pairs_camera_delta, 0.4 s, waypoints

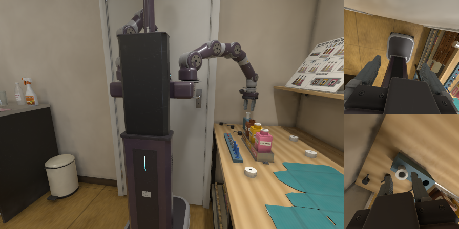R 568 -43 1175, 1 97 23, 56 18 -81, 44. L -59 -181 1179, 1 97 23, 98 4 -19, 94. Base. Camera 394, -1 -97 -23

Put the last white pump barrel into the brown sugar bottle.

R: position x=+0 y=+24 z=+7 rotation rx=+0.0 ry=+0.0 rz=-0.1 | L: position x=+0 y=+0 z=+0 rotation rx=+0.0 ry=+0.0 rz=-0.1 | base forward=+0 left=+0 turn_left=+0.0
